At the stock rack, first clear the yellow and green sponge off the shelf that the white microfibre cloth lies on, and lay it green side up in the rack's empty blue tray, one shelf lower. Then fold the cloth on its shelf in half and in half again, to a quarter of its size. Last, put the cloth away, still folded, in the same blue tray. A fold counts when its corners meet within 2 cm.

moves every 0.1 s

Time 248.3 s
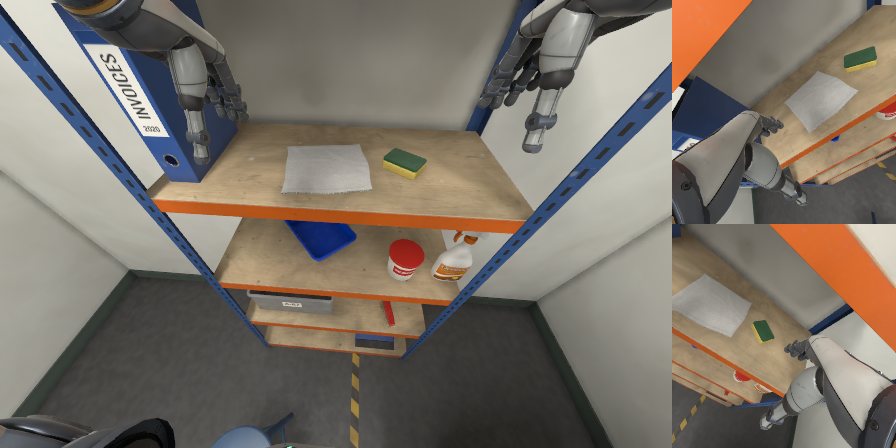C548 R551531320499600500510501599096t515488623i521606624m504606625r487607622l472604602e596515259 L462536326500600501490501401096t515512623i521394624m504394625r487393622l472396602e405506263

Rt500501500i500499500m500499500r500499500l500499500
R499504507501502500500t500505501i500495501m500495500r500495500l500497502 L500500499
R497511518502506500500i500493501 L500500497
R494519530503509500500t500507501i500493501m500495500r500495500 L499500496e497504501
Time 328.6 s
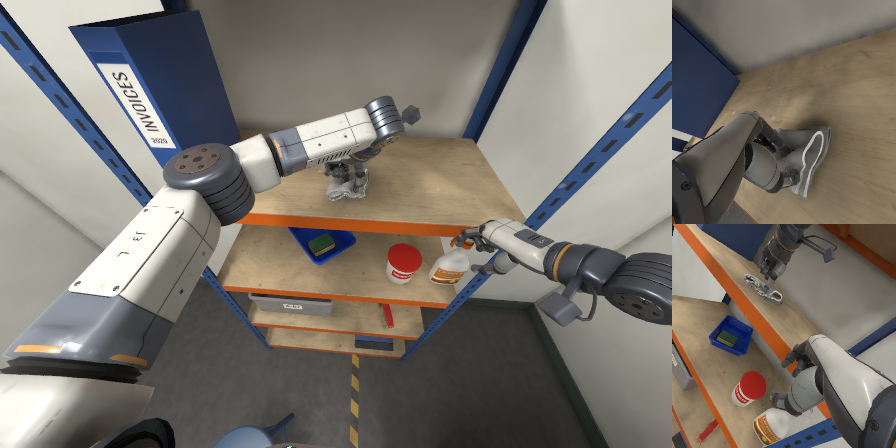C548 R567598315486594531462466586025t515519624i515575625m506543574r490540566l479539559e609533225 L506589368505600507561502421018t515485624i517447626m506456575r490460566l479460560e461546309

Li501506498
Lt501490499i501508497m500500499
Lt502477496i503518492m500500497r500500498l500500498
Lt503466491i506527485r500500497
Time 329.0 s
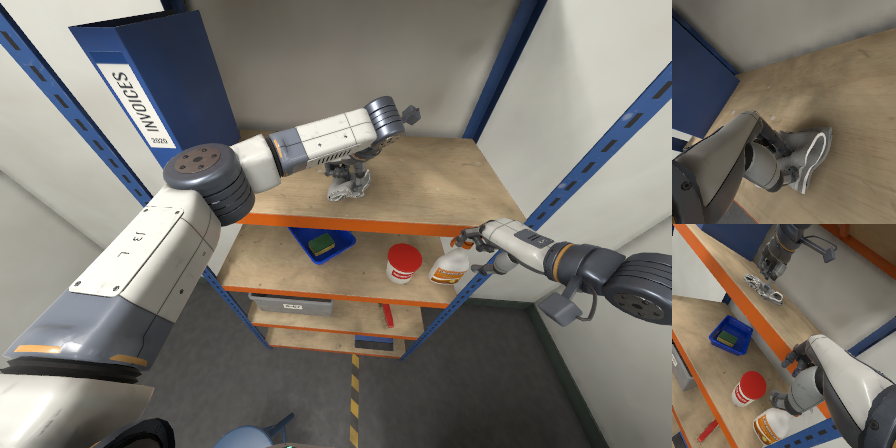C548 R567598315486594531462466586025t515519624i515575625m506543574r490540566l479539559e609533225 L506589368505600506561502421009t515479624i518454624m506456573r490460565l479460559e461546309

Lt503466490i506527484m500500497l501500497
Li506527484m500500497r500500497
Lt503468490m500500497r500500497l501500498
Lt503465488i506528482m500500497l500500498
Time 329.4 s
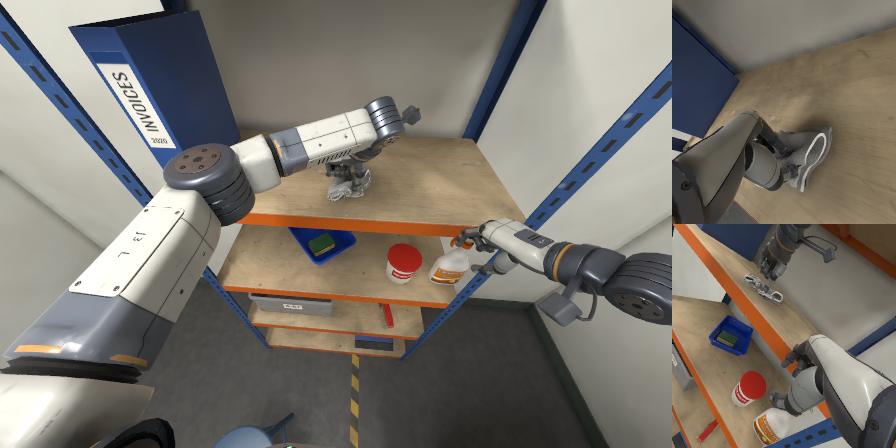C548 R567598315486594531462466586025t515519624i515575625m506543574r490540566l479539559e609533225 L506589368505600506561502421006t515477624i518455623m506456569r491460561l479460556e461547309

L499500501t503464488m500500497r500500497l500500498
L499492501m500500497l500500498e500491499
L499485501t504464487m500500497r500499497l500499498
L500479499m500500497l500499498
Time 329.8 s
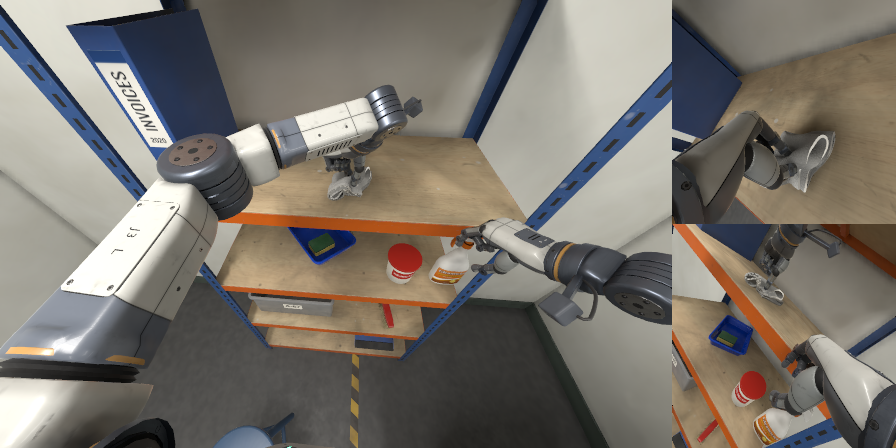C548 R567598315486594531462466586025t515519624i515575625m506543574r490540566l479539559e609532225 L506585367504600506561502421005t515475624i518454624m506456565r491459558l479460553e461543308

L500477497501501501500m500499498r499499498l500499498
L500478497503502502500m500499498
L500483498r499499499l500499499
Lt504465487
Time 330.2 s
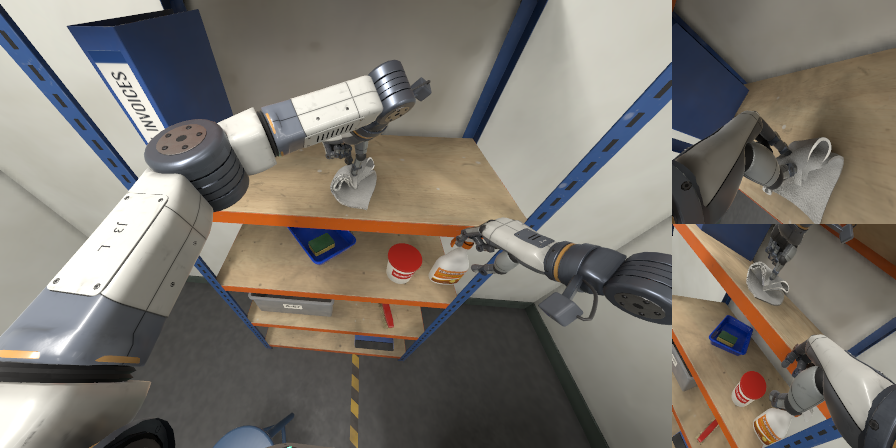C548 R567598315486594531462466586025t515519624i515575625m506543574r490540566l479539559e609532225 L506577366503600509559505420006t515475624i518454624m506455563r490458557l478459551e461539308

Lr500498499
L500500500
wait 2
L498504501498503499500
L495509502496505497500
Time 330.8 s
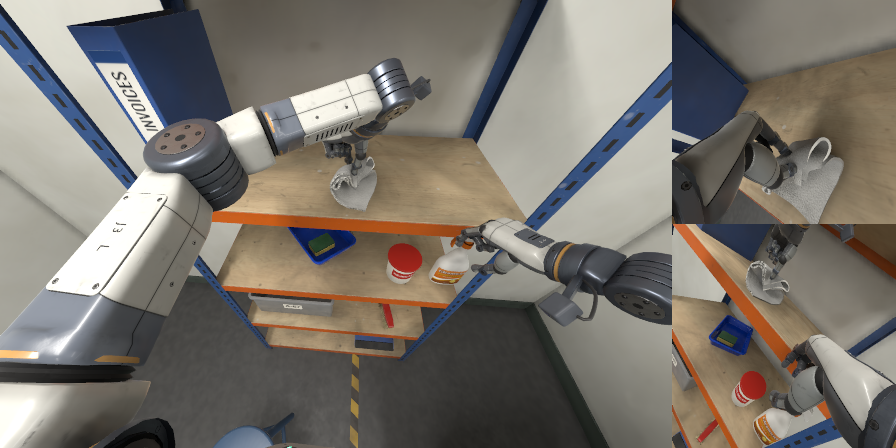C548 R567598315486594531462466586025t515519624i515575625m506543574r490540566l479539559e609532225 L505577367504600507558504419006t515475624i518454624m506455563r490457556l478458551e460539308

L494511502496506495500
L494511502496506494500
L495510502495505495500
L495508502496504496500
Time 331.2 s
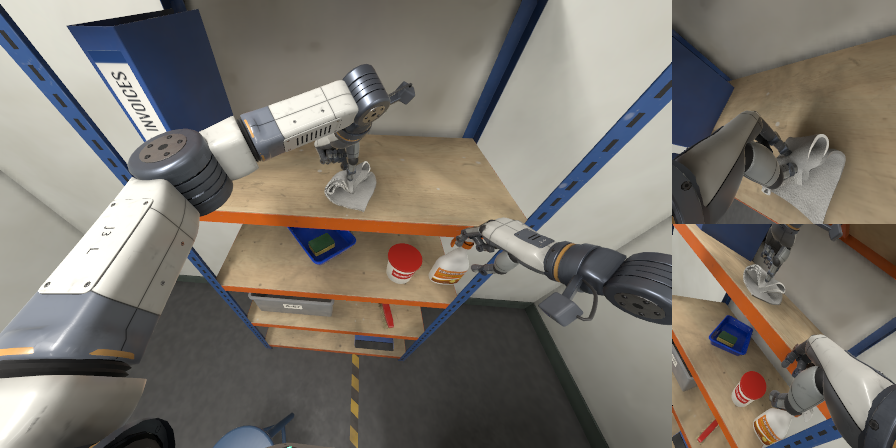C548 R567598315486594531462466586025t515519624i515575625m506543574r490540566l479539559e609532225 L503582367511599500551494414006t515475624i518454624m506455563r490457556l478458551e454543309

L497505501498503498500
Lt503464487
L500500500
hold
L500501500
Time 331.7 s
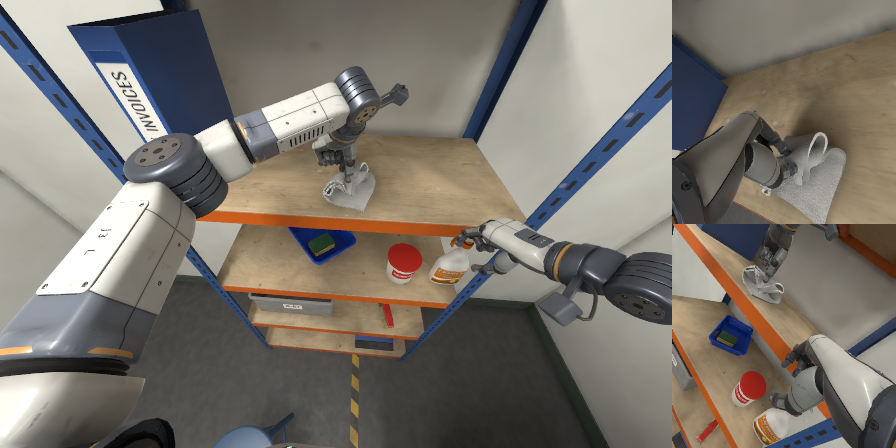C548 R567598315486594531462466586025t515519624i515575625m506543574r490540566l479539559e609532225 L502583367513599498549492413006t515475625i518454624m506455563r490457556l478458551e452544309

L499504500499501500500
L499508499499501501500
L498509498499501502500
L499509497499501502500
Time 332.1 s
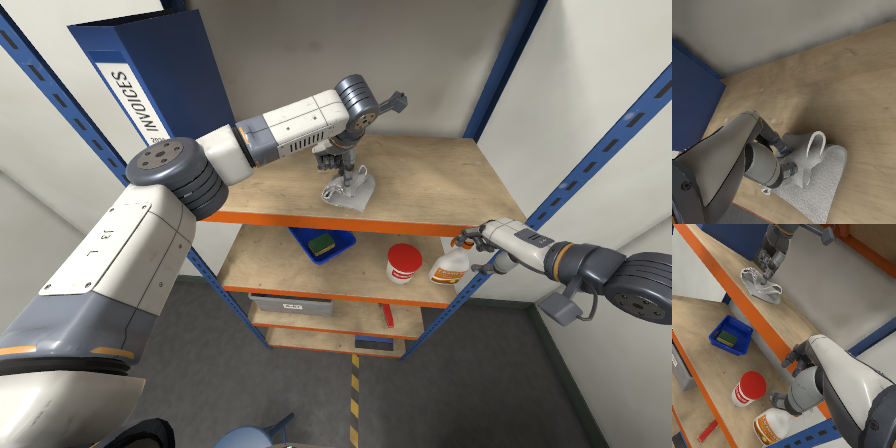C548 R567598315486594531462466586025t515519624i515575625m506543574r490540566l479539559e609532225 L502586367511599497548492413006t516475625i518454624m506455563r490457556l478458551e452545309

L499505498499501501500
hold
L500500500
hold
Lt503465487i506529482
L501501499t502475493i503515492m500500503r500501502l500501501
L502501497t500497499i499487501m500501506r500501504l501502505
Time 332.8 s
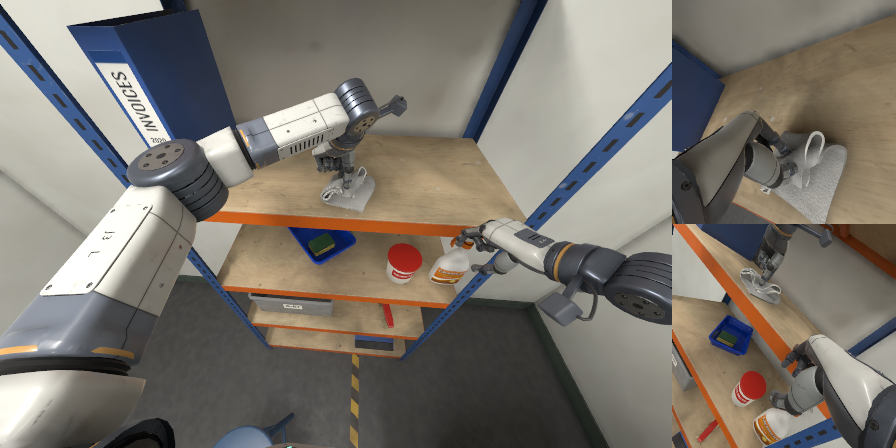C548 R567598315486594531462466586025t515519624i515575625m506543574r490540566l479539559e609532225 L502587366511599496547491412006t515475625i517453624m506455563r490457556l478458551e452545309

L502500495t499513500i497466502m500501510r500503507
L502500495t499516500i498468500m500501508r500502507l501501506
L502500496t500516500i499471498m500501504r500501505l500501504
L502500496t500506500i500483497m500500502r500500502
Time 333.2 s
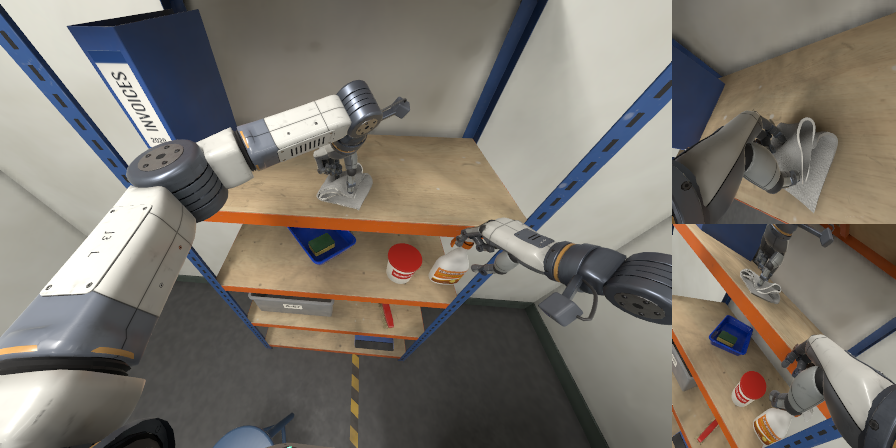C548 R567598315486594531462466586025t515519624i515575625m506543574r490540566l479539559e609532225 L503587364511599496547491412036t514488625i515418625m506457573r490460564l479461558e451545309

L503500496t500501500i500489498r500500502l500500501
L503500496t500499500i500495499r500500501l500500501
L503500496i500499500
L502500496i500506502
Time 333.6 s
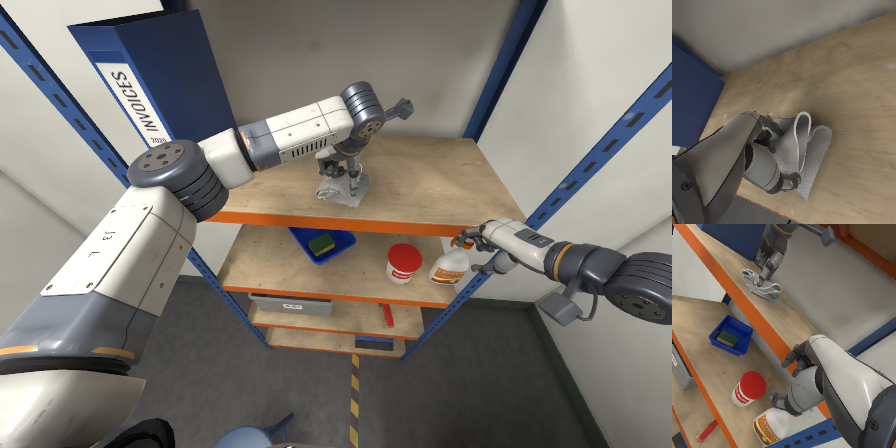C548 R567598315486594531462466586025t515519624i515575625m506543574r490540566l479539559e609532225 L504587363511599496547491412042t515489624i515408623m506457574r490460566l478461560e452546309

L502501496i500509502
L502501496i500509502
L502500495i500507501
L503500495
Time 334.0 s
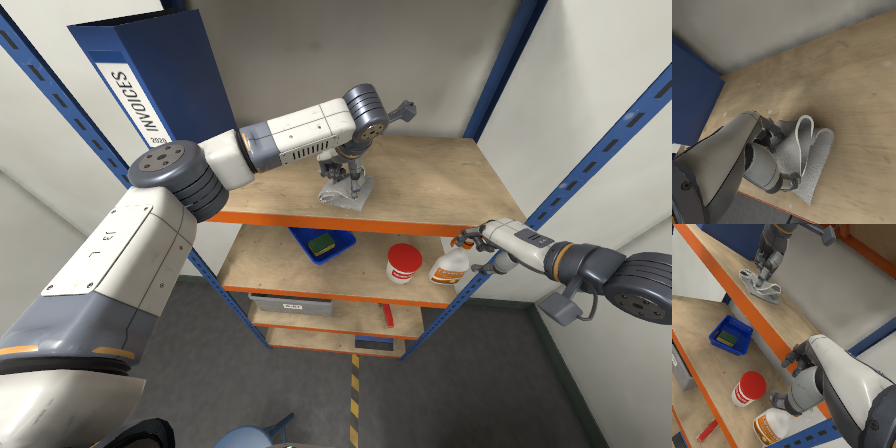C548 R567598315486594531462466586025t515519624i515575625m506543574r490540566l479539559e609532225 L505587361511599496547491412037t515489624i515417626m506457574r490460566l478461560e452546309

L503500496i500503500
L503500496
L502497496500500501500
L501492497501500501500i500500499e502492500
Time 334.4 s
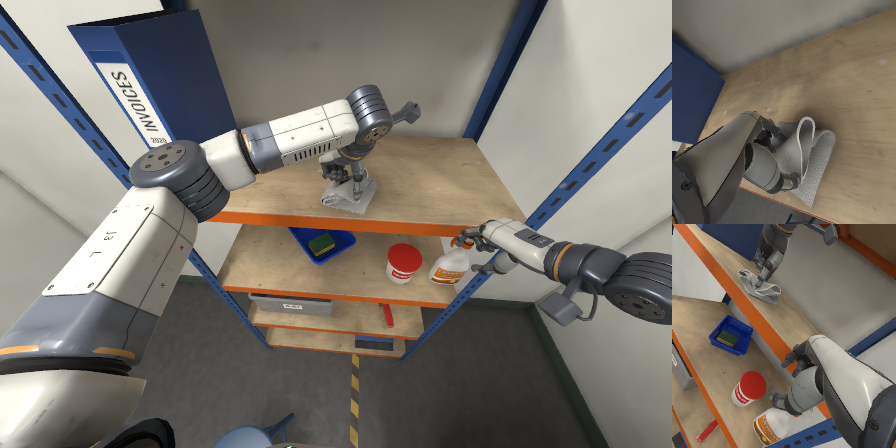C548 R567598315486594531462466586025t515519624i515575625m506543574r490540566l479539559e609532225 L506586359510599496547492412036t515489624i515420626m506457574r490460566l478461560e452545309

L501484498503500502500i500499500e502486499
L501477498504500502500i500498500e503487499
L501475498504500502500e502487498
L500478499504500502500i500499500
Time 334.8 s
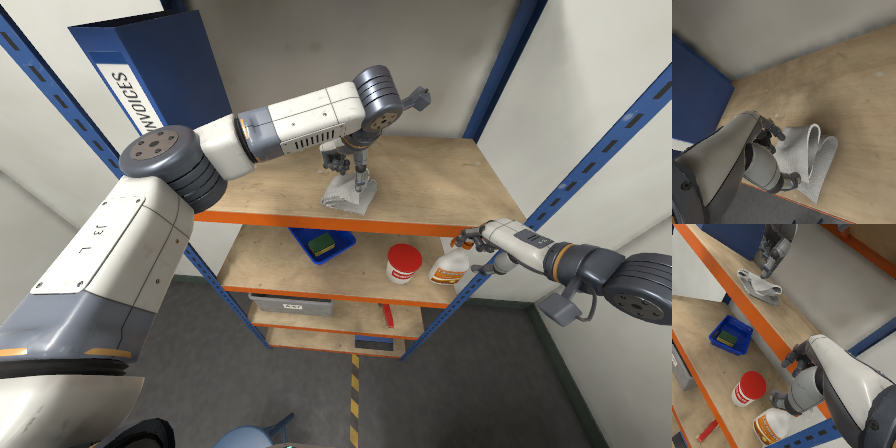C548 R567598315486594531462466586025t515519624i515575625m506543574r490540566l479539559e609533225 L506578358508600501548497412037t515489624i515418625m506457574r490460566l478461560e453540309

L500487499503500502500
hold
hold
hold
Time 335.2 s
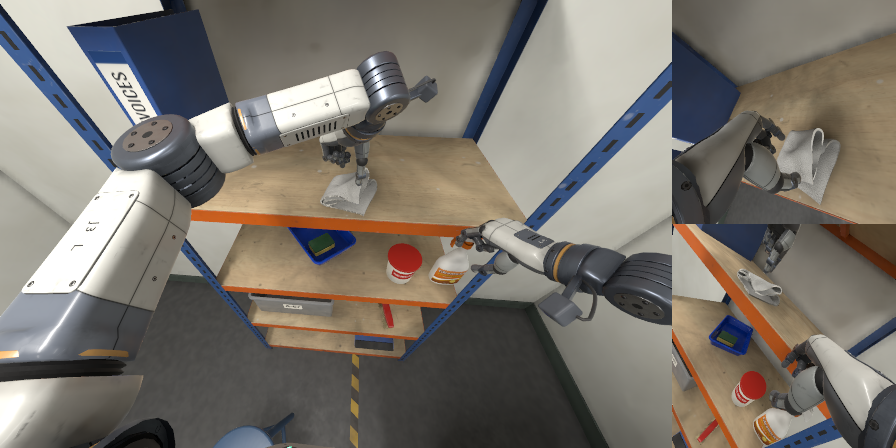C548 R567598315486594531462466586025t515519624i515575625m506543574r490540566l479539559e609533225 L506575358506600504548501412037t515489624i515418625m506457574r490460566l478461560e453538308

L498503504t500488500i500512500
L496505508500501500500
L495507510t500489500i500512500
L496507510500501500500t500490500i500508500
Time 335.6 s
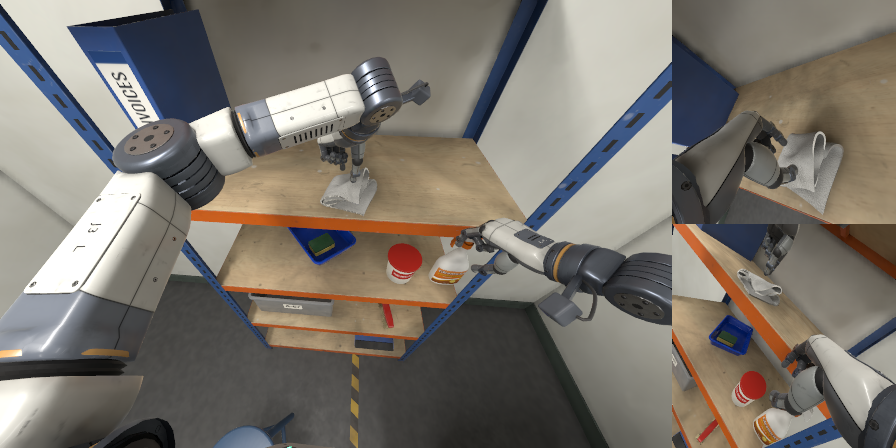C548 R567598315486594531462466586025t515519624i515575625m506543574r490540566l479539559e609533225 L505576361506600504547500412020t515478625i515430626m506457574r490460566l478461560e453539309

L496507510499501501500t500491500i500506500
L495506510t500496500i500506500
L496507509500501500500i500503499
L496508508500502500500t501494498i501508498m500500499r500500499l501500499
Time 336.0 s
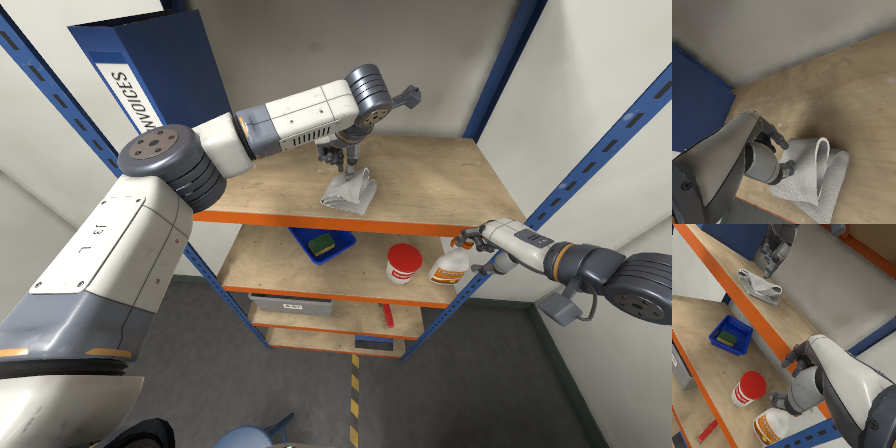C548 R567598315486594531462466586025t515519624i515575625m506543574r490540566l479539559e609533225 L503580365505600503545500411009t515471625i515437625m506457574r490460566l478461560e453541309

L497509507t500499500i500501500m500500501r500500501l501500500
L498509505t501496499i501504499m500500499r500500499l500500499
L499510502t500493498i501507498m500500497r500500497l500500498
L499511501t500501500i500498500m499500500r500500501l500500501
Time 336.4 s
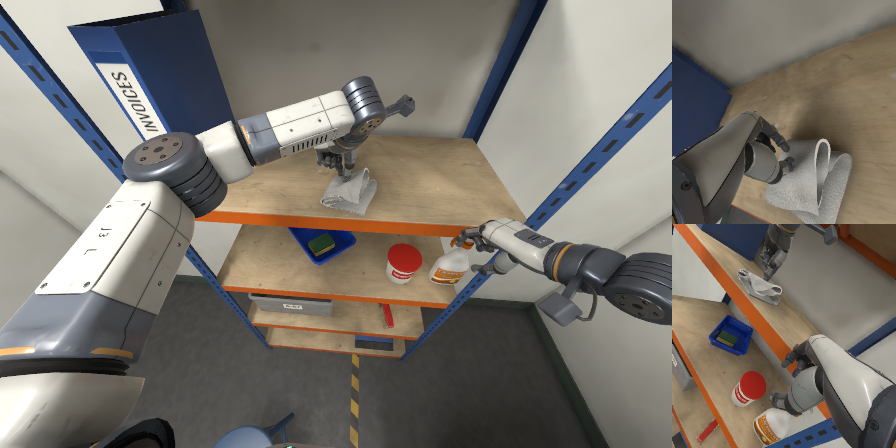C548 R567598315486594531462466586025t515519624i515575625m506543574r490540566l479539559e609533225 L502584367505600502544500410000t515464623i516444623m506457572r490460564l479461558e452543309

L499511500i499495502m500500502r500500501l500500501
L500510500i499494502m500500502r500500502
L500510500t500502501
L501510500
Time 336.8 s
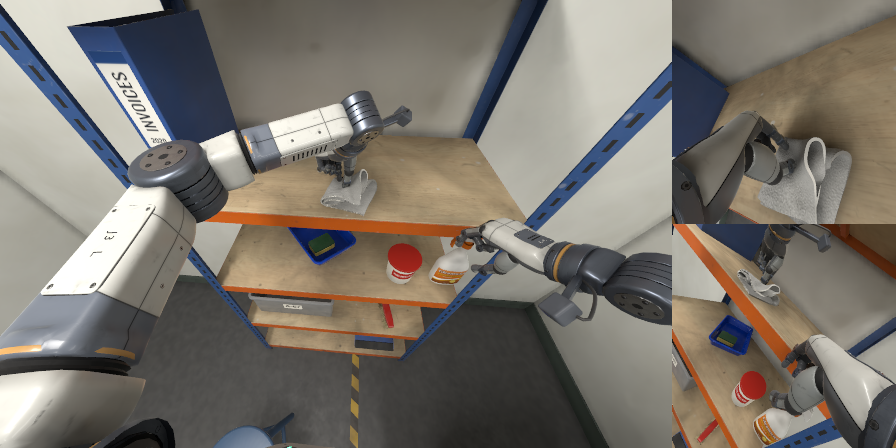C548 R567598315486594531462466586025t515519624i515575625m506543574r490540566l479539559e609533225 L502588367505600503544500410006t515469624i516439625m506457574r490460566l479461560e452546309

L500507500
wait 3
Li499498500
L500503499
L500504495500504500500
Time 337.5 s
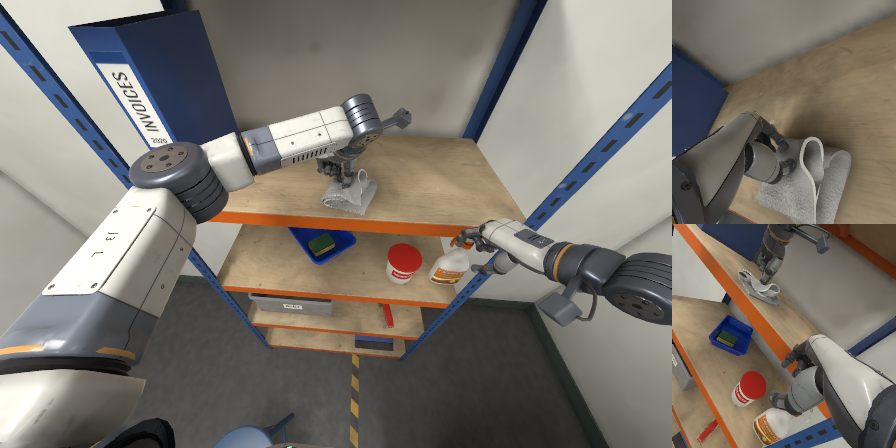C548 R567598315486594531462466586025t515519624i515575625m506543574r490540566l479539559e609533225 L502589367505600503544500410006t515468624i515438625m506457574r490460566l479461560e451546310

L500504490500509500500
L500504486499511501500
L500504485499511501500t499504501
L500504486499511500500t498504501e484499498
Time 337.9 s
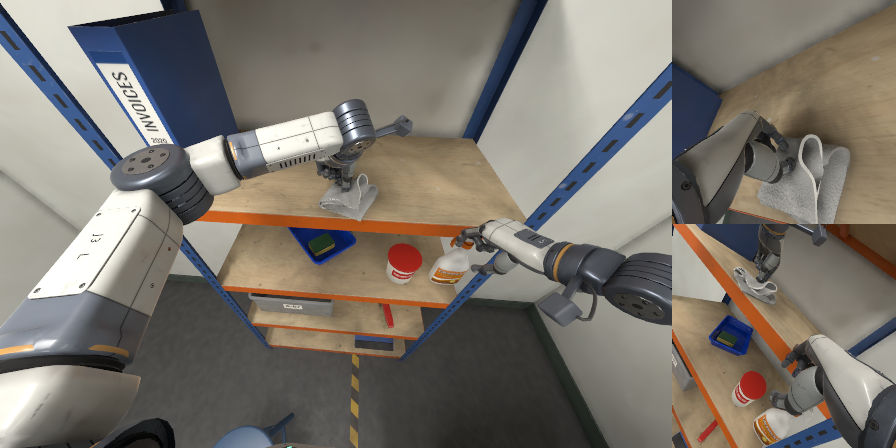C548 R567598315486594531462466586025t515519624i515575625m506543574r490540566l479539559e609533225 L502589362505600503531501405005t516466624i515437625m506457574r490460566l479461560e445547309

L500504486499511500500t498505501
L500504485499512500500
L500504485499512501500t498505501
L500504486499511501500t498505501i500501500
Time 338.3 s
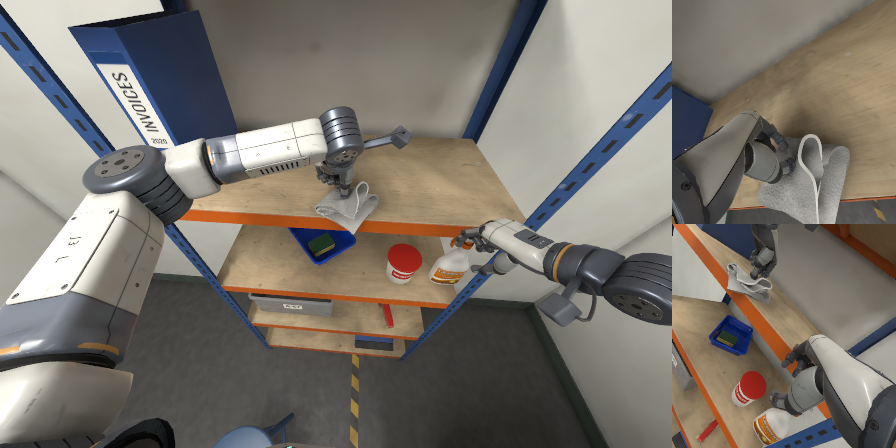C548 R567598315486594531462466586025t515519624i515575625m506543574r490540566l479539559e609533225 L502589357506600502515501401005t515467624i515437625m506457574r490460566l479461560e439547308

L500504486499511500500
L500504485499511500500t499506501
L499504485499511500500t499506501
L499504486499511501500t499506501
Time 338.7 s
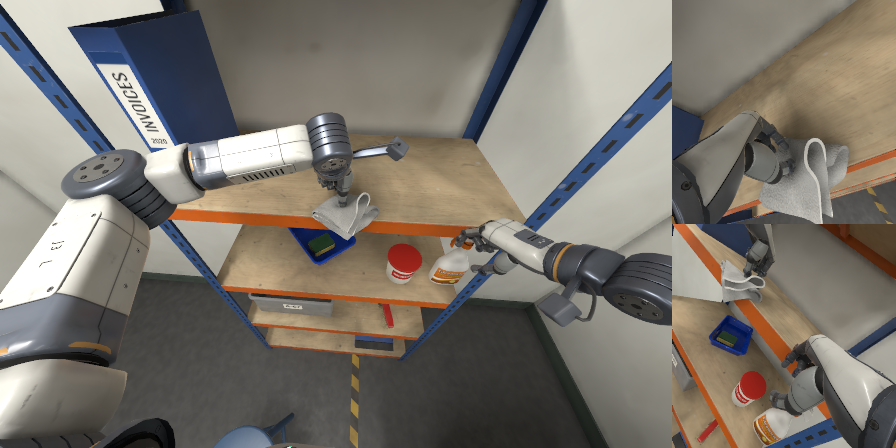C548 R567598315486594531462466586025t515519624i515575625m506543574r490540566l479539559e609533225 L502589351506600501499501400006t515468624i515438625m506457574r490460566l479461560e433547307

L500504488499510501500
L500504492
L500504496499502500500
hold
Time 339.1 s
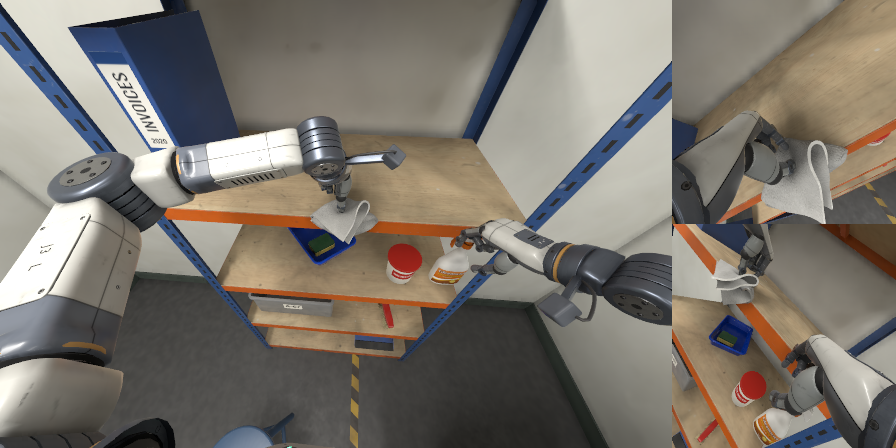C548 R567598315486594531462466586025t515519624i515575625m506543574r490540566l479539559e609533225 L502589348506600501491501400007t515469624i515438625m506457574r490460566l479461560e431548306

hold
Li499499501
hold
Lt500504501
Li500498500
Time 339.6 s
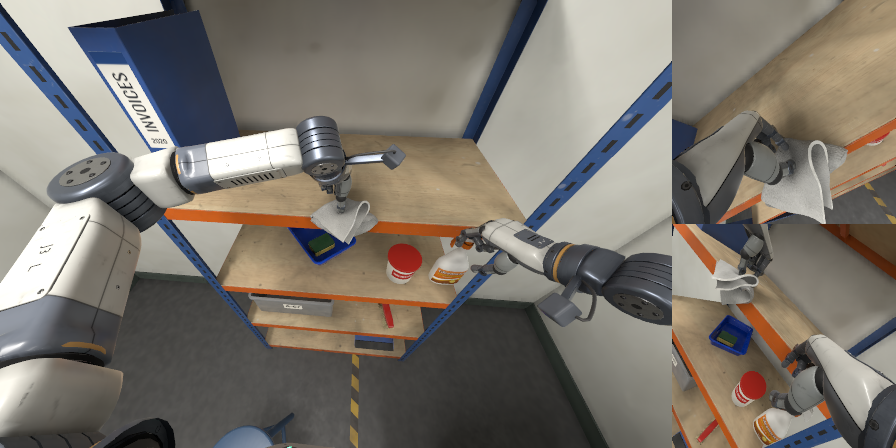C548 R567598315486594531462466586025t515519624i515575625m506543574r490540566l479539559e609533225 L502589348506600500491501400007t515470624i515439626m506457574r490460566l479461560e431548306

hold
Lt500503501
hold
Li499497500
L500504502
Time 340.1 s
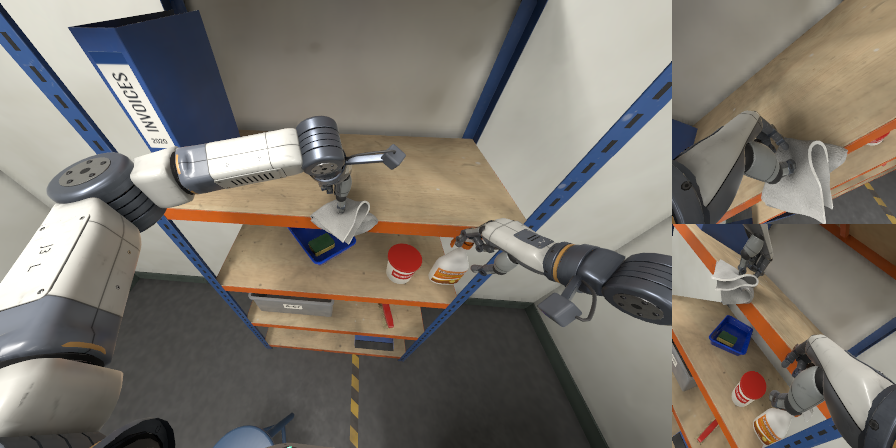C548 R567598315486594531462466586025t515519624i515575625m506543574r490540566l479539559e609533225 L502589348506600500490501400007t515469625i515438625m506457574r490460566l479461560e431548306

L501504506t500503500
L501504509t500502500
L501504511
L501504512t500498500
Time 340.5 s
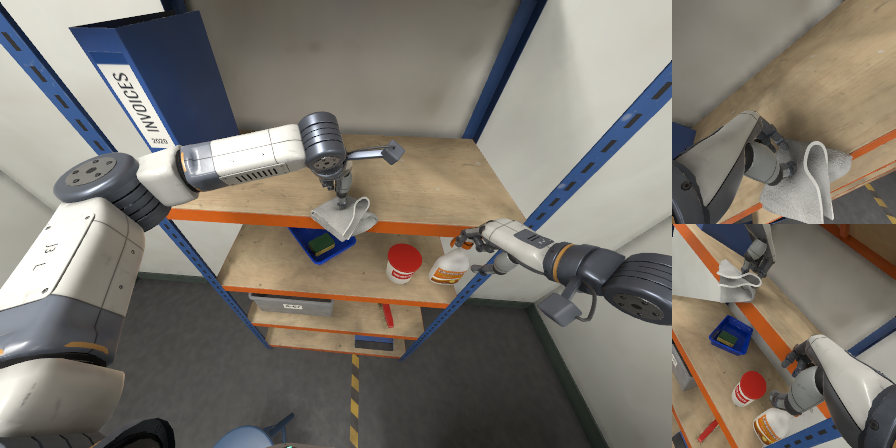C548 R567598315486594531462466586025t515519624i515575625m506543574r490540566l479539559e609533225 L502589352506600500490501400009t515472625i516439625m506457574r490460566l479461560e432548307

L501504512t500493499i500502500m500500499r500500499l500500499
L501503512t501489497i501506498m500500497r500500497l501500497
L501503512i501505499
L501503509t500495499i500501500m500500497r500500497l501499497
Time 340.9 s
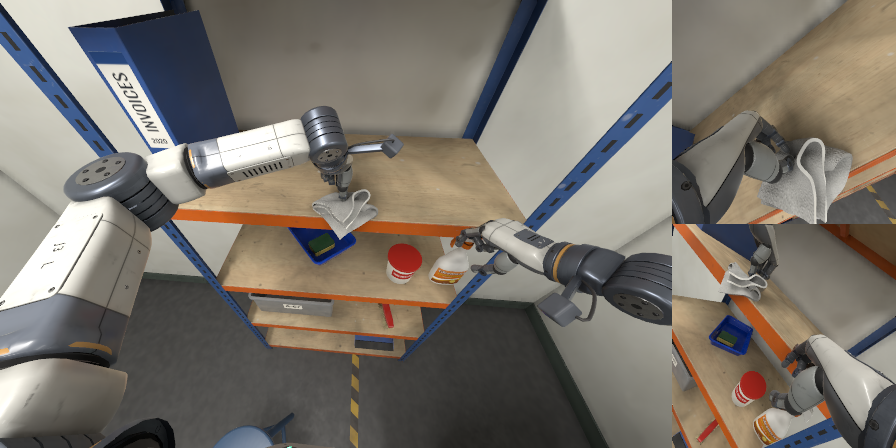C548 R567598315486594531462466586025t515519624i515575625m506543574r490540566l479539559e609533225 L503589356506600500490500400000t516463623i517444623m506456572r490460563l479461557e434548307

L500503505t500499500i500498501m500500497r500500497l500500497
Lt500501501m500500497l500499498
Li499497501r500499498
Lr500499500l500499501
Lt499501500i499497501m500500501r500499501
Lm500500502r500500502l500500502
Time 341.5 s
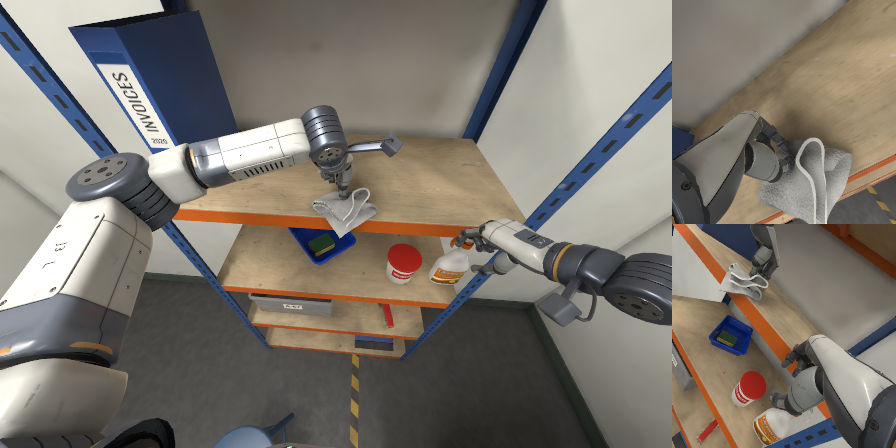C548 R567598315486594531462466586025t515519624i515575625m506543574r490540566l479539559e609533225 L503589357506600500490501400000t515464623i516443624m506456569r490459562l479460556e434548307

Lm500500503r500500502l500501502
L500500501499500500500t500502501i500496501
L500493501497500501500t500508501i499491501m500500502r500500502l500500501
L500488501496500501500t500515501i499484501m500500502l500500502e505490501
L500484500496500501500t500516501i499484501m500500502r500500502e504486500
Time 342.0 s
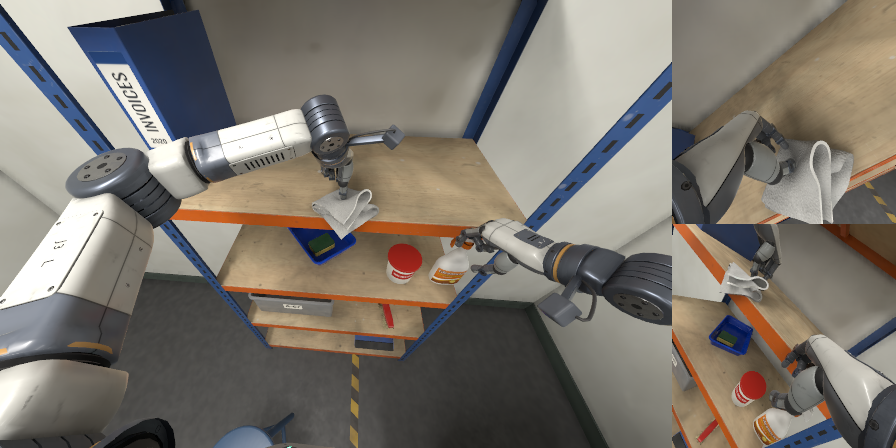C548 R567598315486594531462466586025t515519624i515575625m506543574r490540566l479539559e609533225 L503586357505600497490497401011t515471624i515434625m507456572r490459564l478460558e436546307

L500485500494500501500t500512500m500500502r500500502e505489500
L500487500491500501500l501500501
L500490500489500501500
L500492500488500501500
